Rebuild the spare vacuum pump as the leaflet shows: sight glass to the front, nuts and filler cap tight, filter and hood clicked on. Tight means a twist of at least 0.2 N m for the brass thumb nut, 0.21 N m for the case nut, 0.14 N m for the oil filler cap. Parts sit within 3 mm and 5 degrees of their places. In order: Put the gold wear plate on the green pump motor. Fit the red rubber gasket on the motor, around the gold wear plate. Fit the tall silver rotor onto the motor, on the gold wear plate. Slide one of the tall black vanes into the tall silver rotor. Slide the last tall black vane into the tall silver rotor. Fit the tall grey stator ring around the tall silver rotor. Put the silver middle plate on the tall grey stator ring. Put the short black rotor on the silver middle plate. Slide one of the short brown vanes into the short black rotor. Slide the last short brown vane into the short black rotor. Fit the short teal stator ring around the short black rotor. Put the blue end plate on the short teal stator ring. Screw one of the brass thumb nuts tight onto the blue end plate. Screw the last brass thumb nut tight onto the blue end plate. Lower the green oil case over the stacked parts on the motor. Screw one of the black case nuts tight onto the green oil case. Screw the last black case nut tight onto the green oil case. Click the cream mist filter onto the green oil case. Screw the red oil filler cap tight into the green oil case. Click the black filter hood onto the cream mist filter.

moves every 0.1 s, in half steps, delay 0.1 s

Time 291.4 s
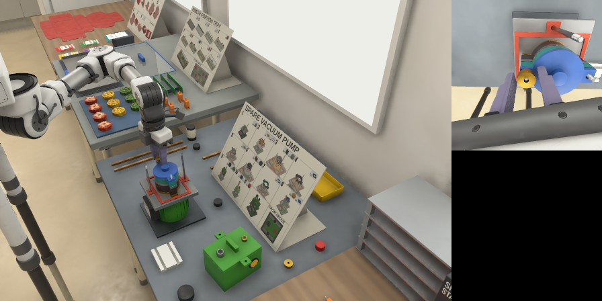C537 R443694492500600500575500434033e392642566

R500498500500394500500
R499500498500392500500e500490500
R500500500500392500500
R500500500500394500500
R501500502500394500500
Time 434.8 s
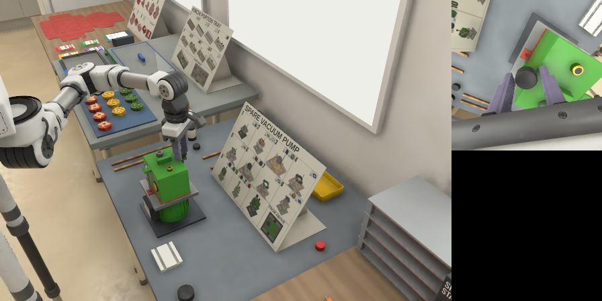C537 R461686489500600500466500406038e385643535

hold
R500500500500456500500e493464500
R500500500500410500500
R498500501500394500500
R500500500500394500500
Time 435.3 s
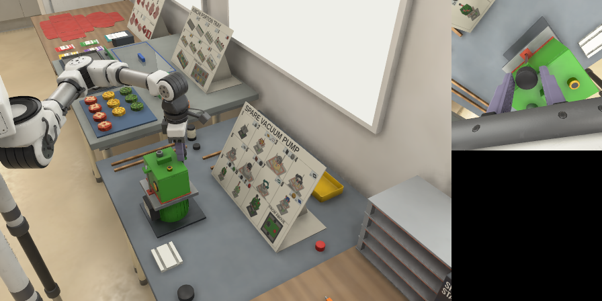C537 R461686489501600500508500400038e384638535

R500500500500394500500
R500500500500394500500
R500500500497394500500
R500500500497394500500
R500500500500394500500
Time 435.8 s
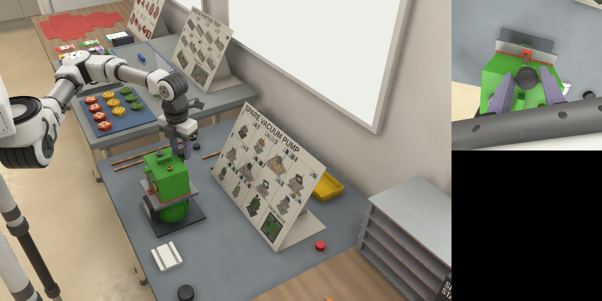C537 R461686489501600500588499452038e383633535

R500500500500394500500
R499500498500394500500
R500500500500394500500
R500500500499394498500
R500500500499392498500
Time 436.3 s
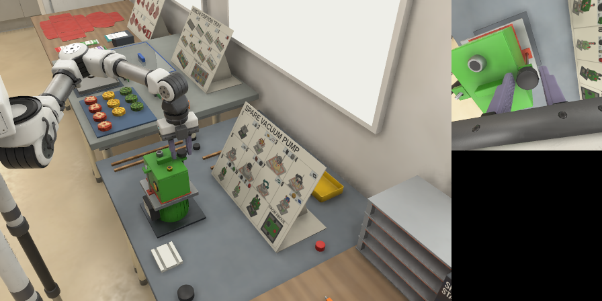C537 R461686488500600500588499548038e383627534

R500500500498392501500e499492498
R500498500498394501500
R500500500500394500500e499488498
R500500500500394500500
R502500499500394500500
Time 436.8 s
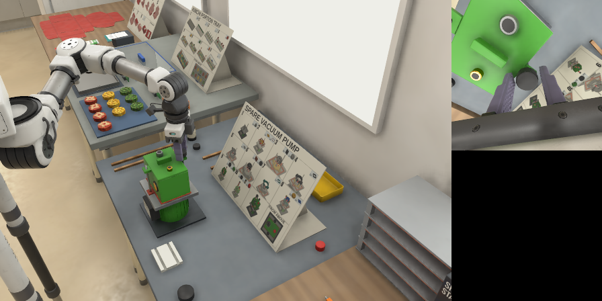C537 R461686489500600500507500600038e382623533

R500500500500394500500
R500500500500394500500
R500498500500394500500
R500498500500394500500e498480494
R500500500500394500500e498492497
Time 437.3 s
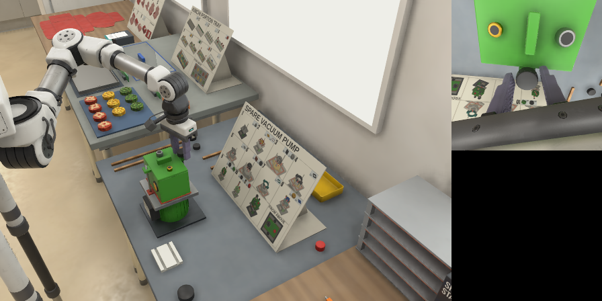C537 R461686488500600500420500560038e382615531

R500502500499394498500e499516506
R500500500500394500500e499512506
R500500500500394500500
R500500500500400500500
R499500498500438500500
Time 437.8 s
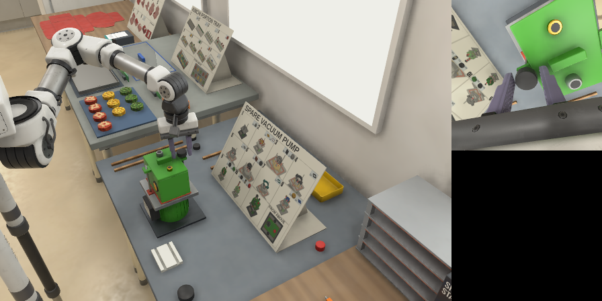C537 R461686489501600500406501466038e382614531

R500500500500478500500
hold
hold
R500500500500500500462
hold
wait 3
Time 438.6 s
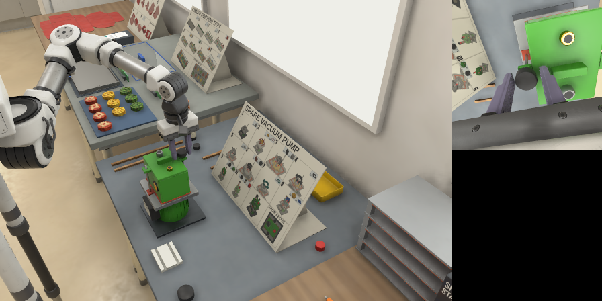C537 R461686488501600500414501449037e382611530

hold
hold
hold
R497500500500542500500
R497500500500584500500
R497498500500600500500e501536512
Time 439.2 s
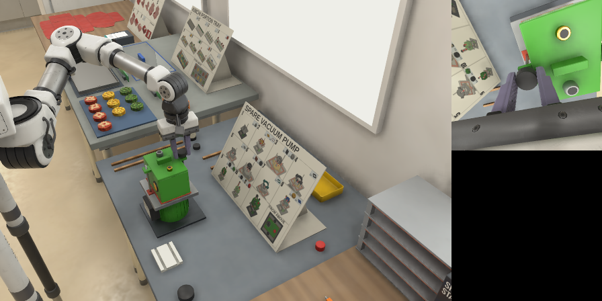C537 R461686489501600500405501468029e382612530

R497498500500600500500
R498498501500600500500
R498498501501600502500
R498498501501600502500
R500498500500600500500
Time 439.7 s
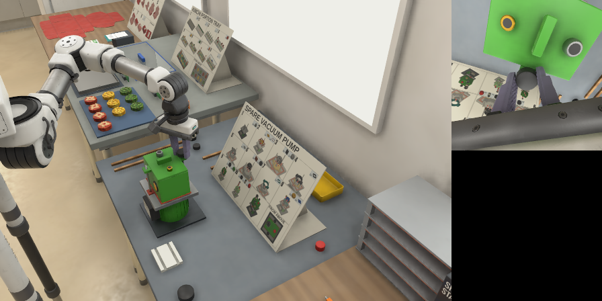C537 R461686489501600500418501557029e382620533

R500498500502600499500
R500498500502600499500
R500498500502600499500e503526505
R500498500502598499500
R500498500503598500500
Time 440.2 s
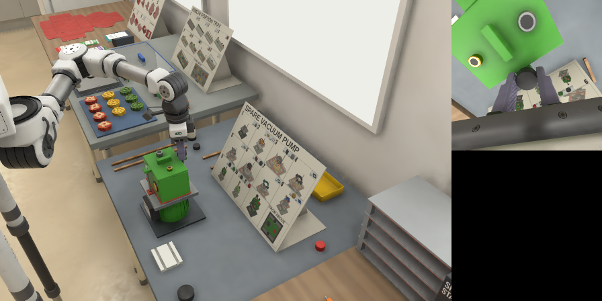C537 R461686489501600499497501600029e382627534

R500498500503600500500
R500498500502600499500
R500498500502600499500
R500498500502600499500
R500498500502598499500e504522502
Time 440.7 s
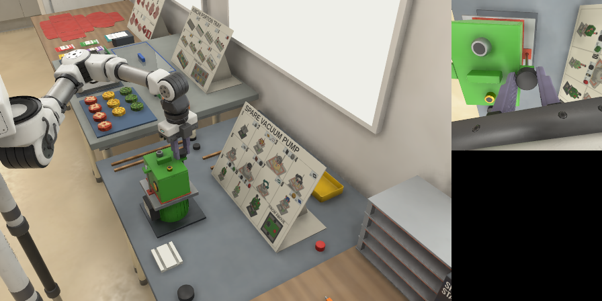C537 R461686489500600500578500562029e383632535

R500498500502598499500
R500498500502600499500
R499498498502600499500
R499498498502600499500
R499498498499600498500
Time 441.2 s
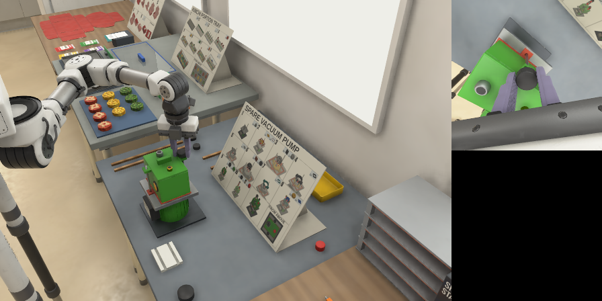C537 R461686489500600500597500475029e384637535

R499498498500600500500
R499498498500598500500
R499496498500598500500
R499496498500600500500
R499498498500600500500e503518500
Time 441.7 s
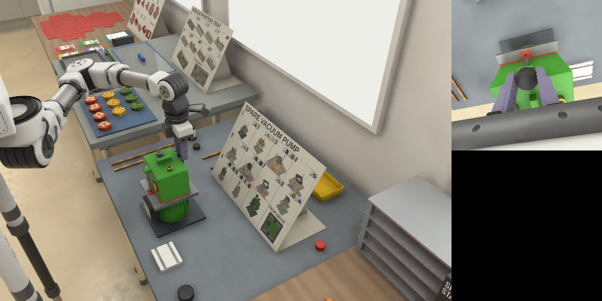C537 R461686489500600500538500407029e384640535

R499498498500600500500
R499498498500592500500
R499498498500558500500
hold
hold
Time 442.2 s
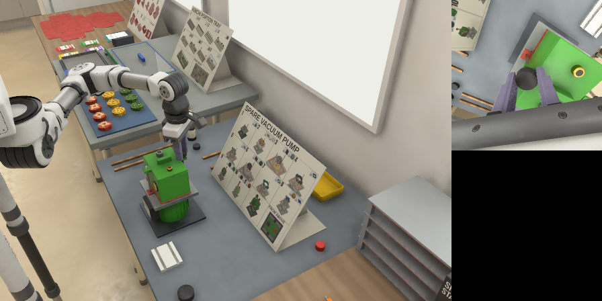C537 R461686489500600500467500406029e385643535

R499498498500500500500
hold
R499498498500500500515
R499498498500498500509
hold
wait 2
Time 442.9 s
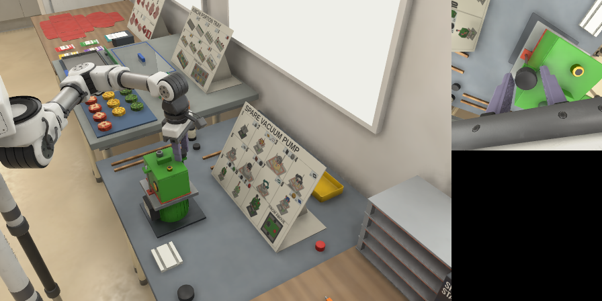C537 R461686488500600500466500406044e385643535

R498500501500500500500
hold
R500500500
hold
hold
hold
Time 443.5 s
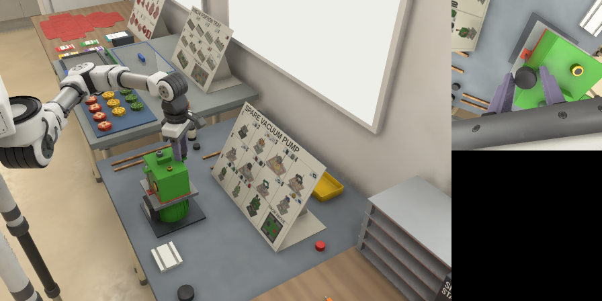C537 R461686488500600500467500406038e385643535

R500500500500456500500
R500498500500410500500
R500498500500394500500
R500500500500394500500
R500502500497394500500e497494500
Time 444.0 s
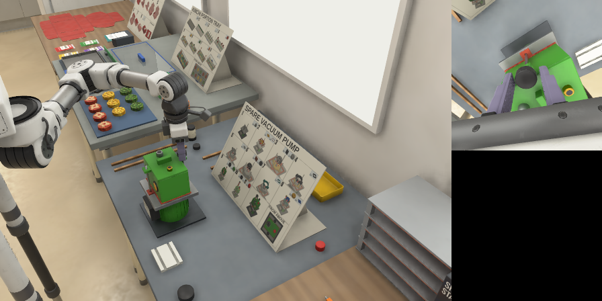C537 R461686488500600500528500404038e385641535

R500500500497394500500
R500500500500394500500
R500500500500392500500
R500500500500392500500
R500500500500394500500e498490501
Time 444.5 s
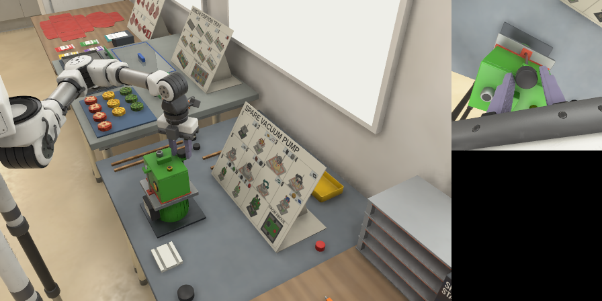C537 R461686488501600500596500472038e384637535

R500500500500394500500
R500500500499394498500
R500500500499394498500
R500500500498394501500
R500498500498392501500
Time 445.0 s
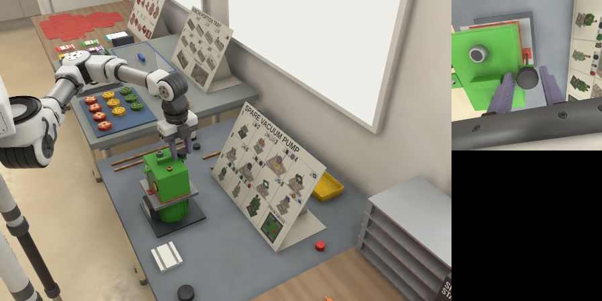C537 R461686488500600500576500565038e383633535

R500498500500392500500
R500500500500394500500
R500500500500394500500e496484498
R500500500500394500500
R500500500499394498500
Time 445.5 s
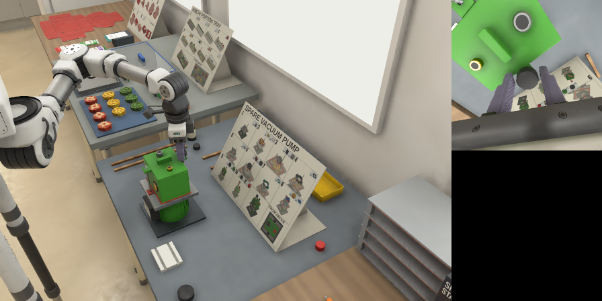C537 R461686488500600500486500599038e383627534

R498500501500394500500
R497500500500394500500
R500500500500392500500e499478496
R500500500500392500500
R500500500500394500500
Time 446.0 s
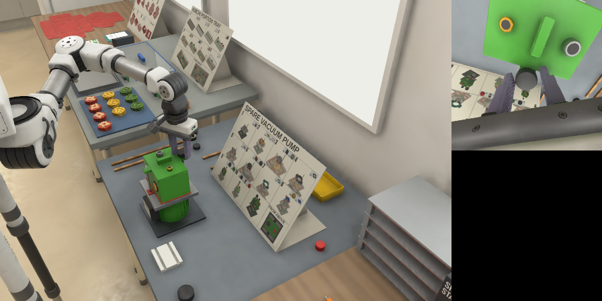C537 R461686488500600500409500541038e382621533

R500500500500394500500
R501500502500394500500
R501500502499400498500
R500500500499438498500
R500500500500478500500
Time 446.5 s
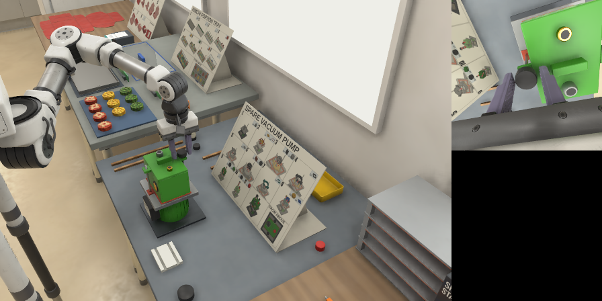C537 R461686489501600500413501451038e382612530

hold
R500500500
R500500500500500500462
hold
R500500500
hold
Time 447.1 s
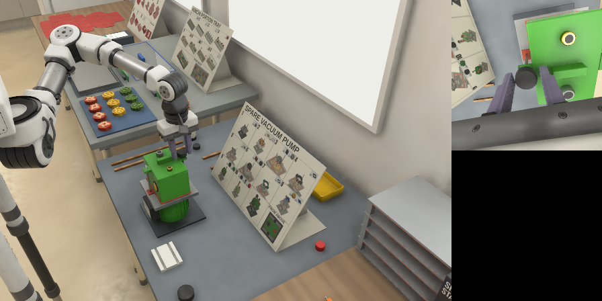C537 R461686489501600500415501447037e382612530

hold
hold
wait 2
R499500498500540500500e500520507
R499500498500580500500
R499500498500596500500
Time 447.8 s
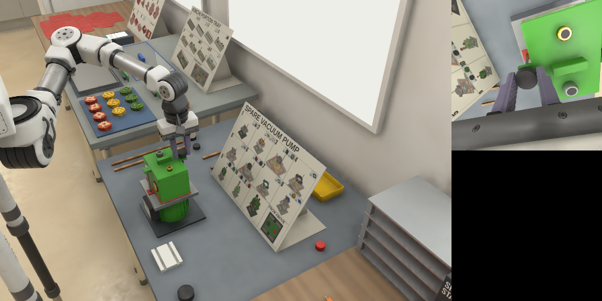C537 R461686489501600500406501465029e381613530

R499500498501596502500
R499498498501596502500
R499498498500596500500
R499498498500596500500
R499498498500596500500e502530506
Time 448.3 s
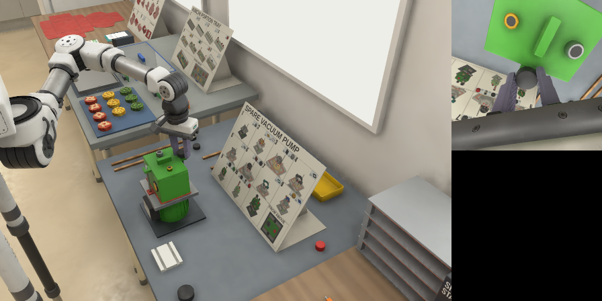C537 R461686489501600500414501551029e382620532

R499498498500596500500
R499498498501596502500
R499498498501596502500
R499498498500596500500
R499498498500596500500
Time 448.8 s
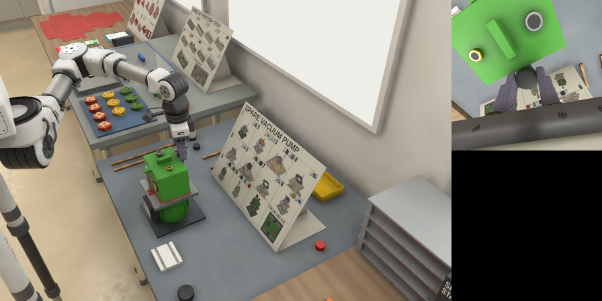C537 R461686489500600500485500599029e382626534

R499498498500596500500
R499498498502596499500
R497498500502596499500
R497498500500596500500
R497498500500596500500
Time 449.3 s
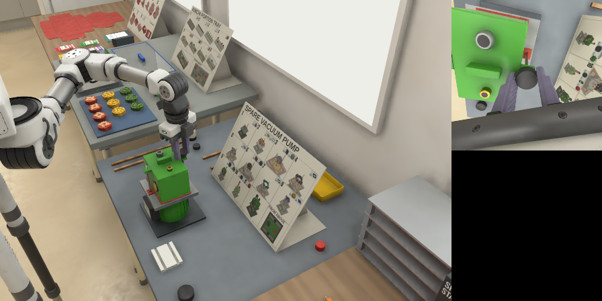C537 R461686489501600500568500574029e383631535

R499498498502596499500
R500498500502598499500e504522502
R498498501500598500500
R498498501500598500500
R499498498501596502500
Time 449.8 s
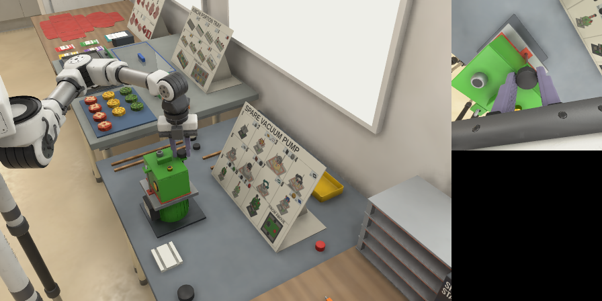C537 R461686489501600500600499494030e383636535

R499498498503590500500
R500500500502558499500
R498500501499522498500
hold
hold
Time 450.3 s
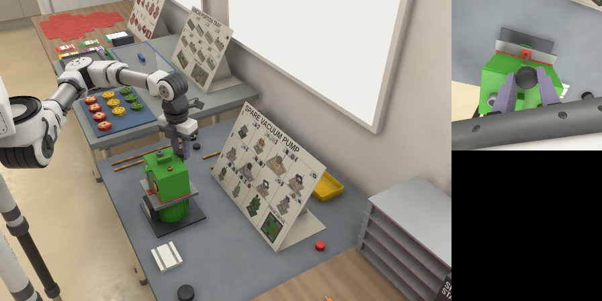C537 R461686489501600500584499445029e384638535

R500500500500540500500
R500500500500578500500
R500500500500594500500
R500500500502590499500
R498500501502556499500
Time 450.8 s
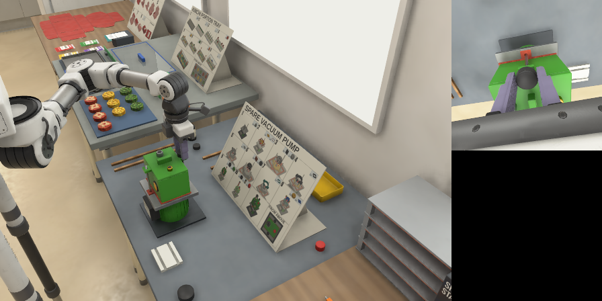C537 R461686489500600500544500410030e384640535

R498500501500520500500
hold
R500500500
R500500500500504500500
R500500500500520500500
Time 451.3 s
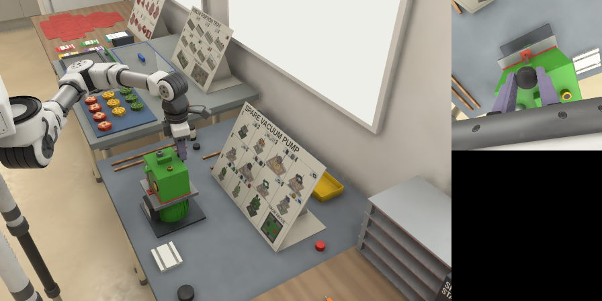C537 R461686489501600500529500404029e384641535

R500500500500538500500e503512500
R500500500500548500500
R500500500500546500500
R500500500500530500500
hold
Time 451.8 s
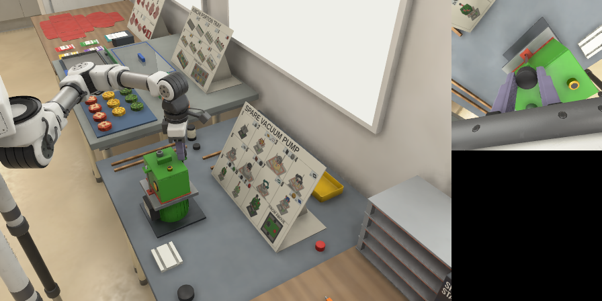C537 R461686489500600500496500400030e385642535

hold
R500500500500502500515
R500500500500502500510
hold
hold
hold
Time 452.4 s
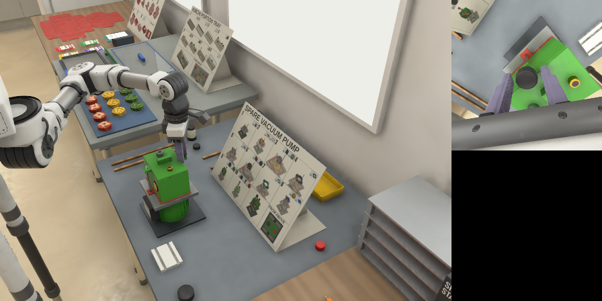C537 R461686489500600500494500400044e385643535

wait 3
R500500500500500500505
R500500500500500500514
hold
hold
R498484501e497472500
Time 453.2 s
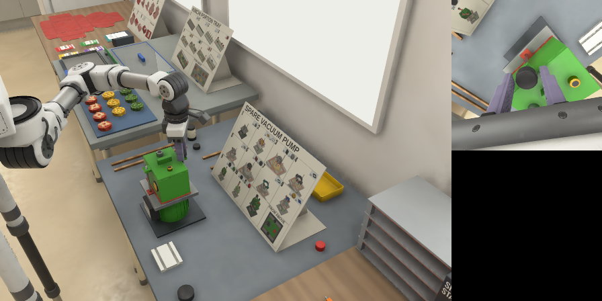C537 R461686489500600500494500400039e385643535

R497464502500500500503e492444499
R497446507500498500486
R498438514500494500500
R501454529500482500500
R502478540500470500500
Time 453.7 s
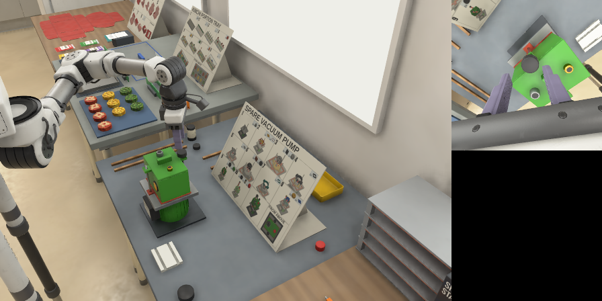C537 R461674491501600500497500400040e383633535

R502494540500464500500
R501502536500462500500
R503502532500462500500
R502502530500462500500
R501502529500462500500
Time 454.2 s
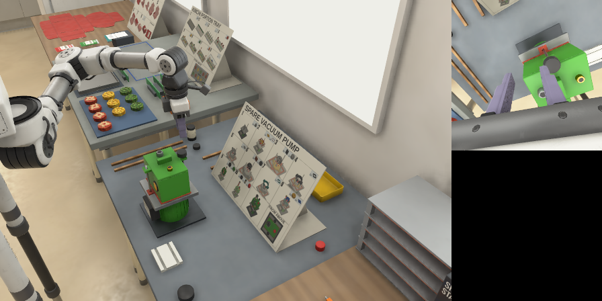C537 R461673501501600500531500405039e379630535

R501502529500462500500
R501502526500462500500
R503502525500464500500
R501502526500464500500
R501502526500462500500
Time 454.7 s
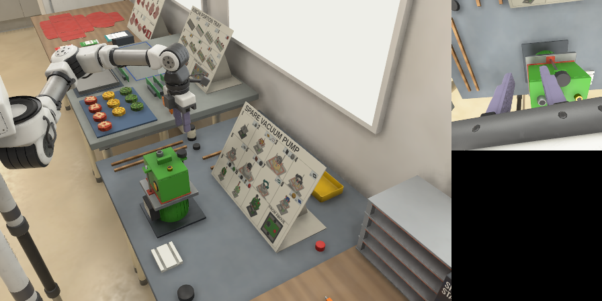C537 R462674508500600500562500421039e376629535

R501502526501462502500
R500504524501462502500
R499504526502462499500
R500504527502464499500
R500506527500464500500
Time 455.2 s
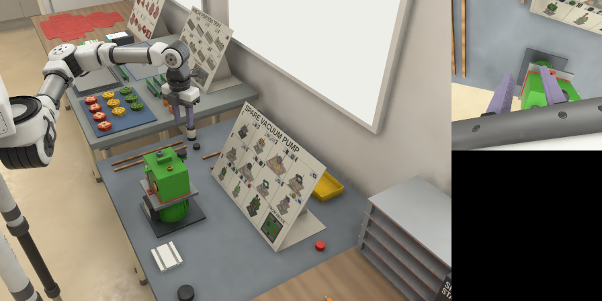C537 R462674515500600501586500449039e374627535

R502508528500462500500
R502508530500462500500
R500508532500462500500
R501510536500464500500
R502512540500464500500
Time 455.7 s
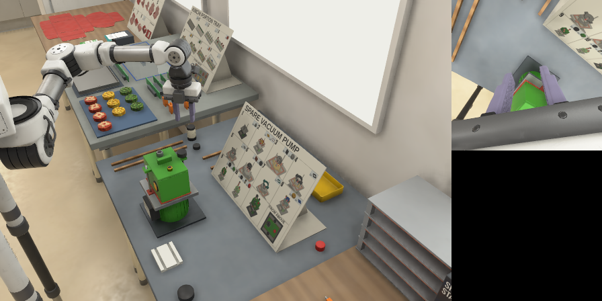C537 R462677524500600500598500482039e373627534

R502516545500462500500
R502520548502462499500
R501520543502462499500
R500518534500466500500
R499510520500480500500
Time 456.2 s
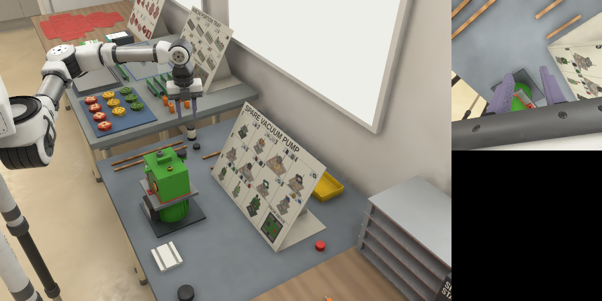C537 R462681535500600501599500517039e372628535

hold
R500500500
R500500500
R500502503500496500500
R501508512500484500500
R501514522500470500500
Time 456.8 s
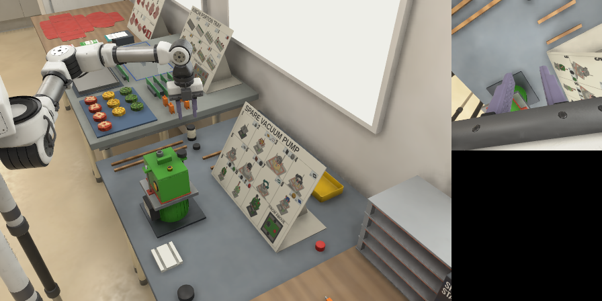C537 R462682537500600501597500524039e372628535

R501516526500464500500
R501516529500462500500
R501516526500462500500
R500516524502462499500
R502516523502462499500
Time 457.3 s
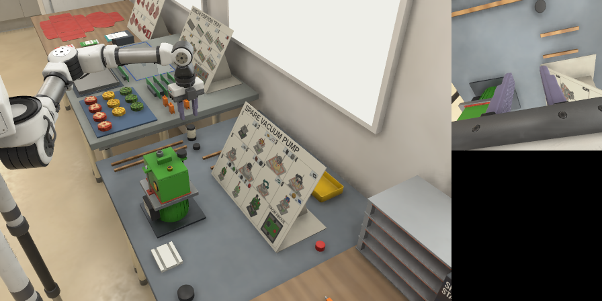C537 R463686544499600500585500553039e373630535

R502514523500462500500
R503514522500464500500
R502516523500464500500
R501516522500462500500
R499516523502462499500
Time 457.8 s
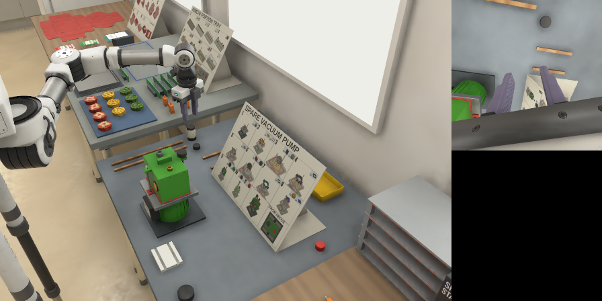C537 R463691550499600500561500579039e374631535

R499516523502462499500
R500516524500462500500
R500518524500464500500
R500518524500464500500
R500518524500462500500
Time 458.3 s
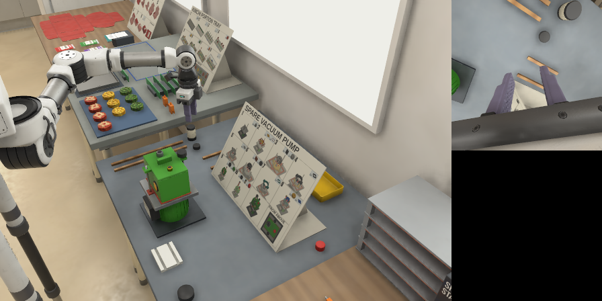C537 R463695557499600500529500596039e375633535

R502520523502462499500
R502522523502464499500
R500524524500464500500
R500530527500462500500
R501540529500464500500
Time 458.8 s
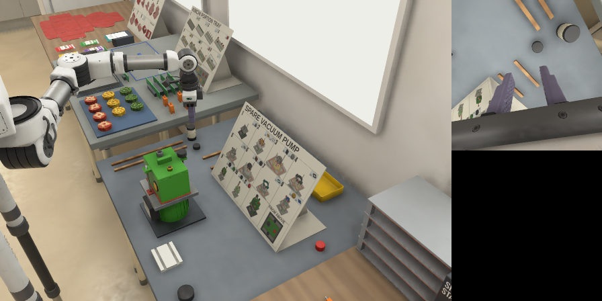C537 R463701563500600500494500600039e378636536

R501560529502476499500
R501580526502490499500
R502590516
R502584506
R500566500
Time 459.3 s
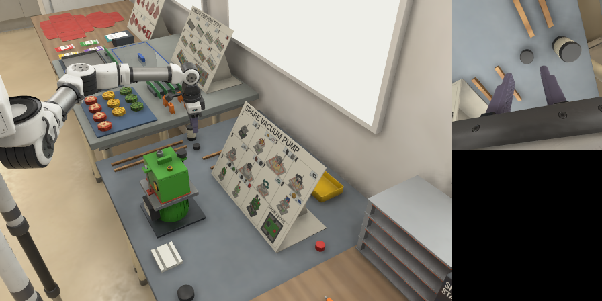C537 R463719570500600500476500597039e381645536

R500544500
R500522500
R500506500
hold
hold
R500514500
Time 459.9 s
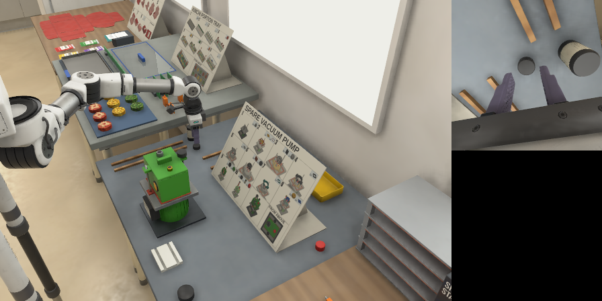C537 R464729570500600501476499597039e382650535

R499528498
R499536498497500500500
R500534500
R500528500
R500520500
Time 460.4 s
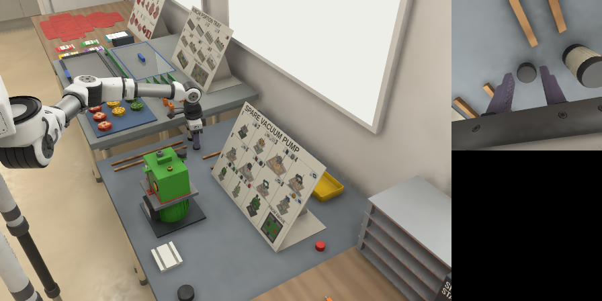C537 R463736570500600499476501597039e383654535

R500514500
R500512500
hold
hold
hold
